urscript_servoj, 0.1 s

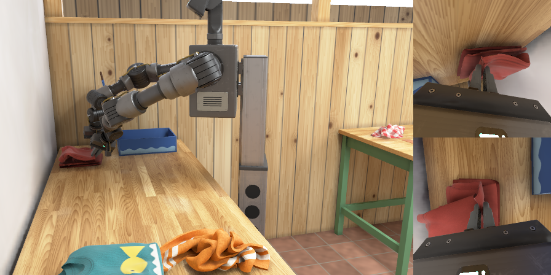R joints 83 6 -124 47 -63 -9 19, 695 -261 68, 27 -34 -90, -87 -49 -8, 7. L joints 65 -7 -99 58 -22 -36 61, 647 -147 64, 62 -38 -68, 77 45 45, 6. Torso joints 814. Base. Camera -66 1593 590, 9 -97 -24, -100 -9 0
servoj([1.4461, 0.1045, -2.1607, 0.8205, -1.0995, -0.1495, 0.3383]) # right
rq_move(238) # right
servoj([1.1282, -0.1141, -1.7349, 1.0204, -0.3803, -0.6258, 1.0625]) # left
rq_move(240) # left
set_torso([0.814])
set_base([0.000, 0.000, 0.0000])

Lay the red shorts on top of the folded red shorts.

servoj([1.4317, 0.0891, -2.1737, 0.7968, -1.1179, -0.1343, 0.3184]) # right
rq_move(244) # right
servoj([1.1162, -0.1132, -1.7369, 1.0278, -0.3764, -0.6227, 1.0606]) # left
rq_move(242) # left
set_base([0.000, 0.000, -0.0003])
